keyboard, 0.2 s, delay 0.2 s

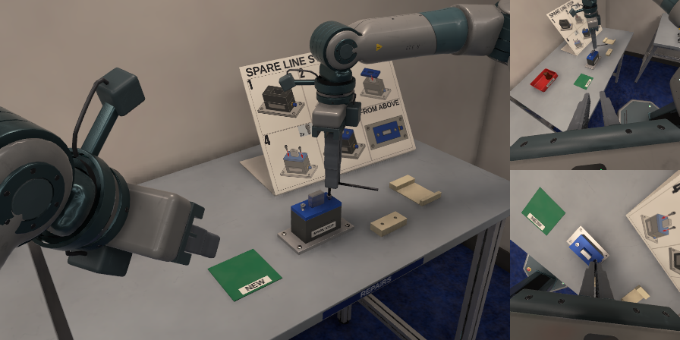R 124 472 780, 1 100 0, 37 0 93, 4. L -81 307 396, 29 71 64, 91 0 -42, 24. Base. Camera 586, -3 49 87, 100 5 0

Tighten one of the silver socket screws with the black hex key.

R> a2 e24 x4
